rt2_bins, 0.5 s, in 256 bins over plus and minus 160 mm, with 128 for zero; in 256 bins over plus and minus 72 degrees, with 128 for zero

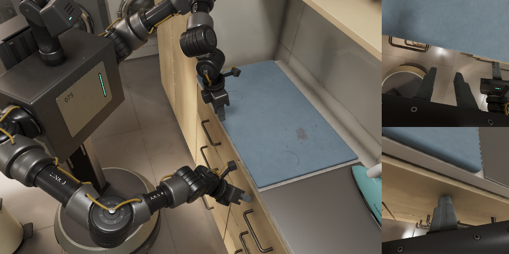R 696 48 788, 66 41 -63, 75 -39 54, 0. L 515 202 975, 18 6 -98, 70 -71 9, 33. Camera 764 -510 1715, -31 61 -73, 89 45 0

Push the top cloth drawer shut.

0 132 132 128 128 128 128 255 128 128 128 128 128 128 180
